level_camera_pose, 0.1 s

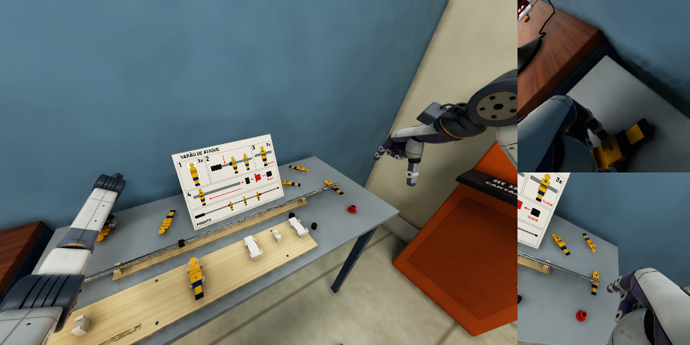R 354 251 382, 0 100 0, -13 0 99, 72, tips 15 -12 123, 15 106 124, 6 44 75, -10 40 66, -21 39 60. L -596 559 423, 0 100 0, 96 0 29, 19, tips 15 -23 124, 15 -70 125, 7 -43 74, -10 -40 66, -21 -39 59. Base. Camera 574, 0 57 82, 100 0 0
R588563345500600500487500599072t500500500i500500500m500500500r500500500l500500500 L351640356500600500596500529019t500500500i500500500m500500500r500500500l500500500 B500500500

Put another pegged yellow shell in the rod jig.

R588563346500600500487500599072 L351640356500600500596500529000t501480495i502520495m500500498r500500497l500500498
